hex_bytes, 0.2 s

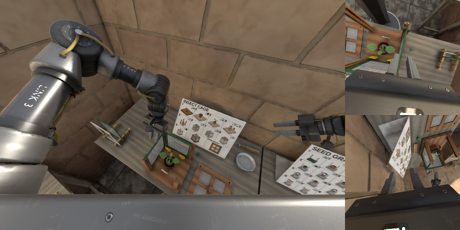R 489 464 281, -62 70 35, -50 -1 -87, 38. L -95 540 272, -17 94 -30, -87 0 49, 22. Base. Head 0 52. Camera 828, 0 79 62, 100 0 0

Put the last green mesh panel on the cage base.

800800800800800800A698118057DA800800800CC8800800800800800
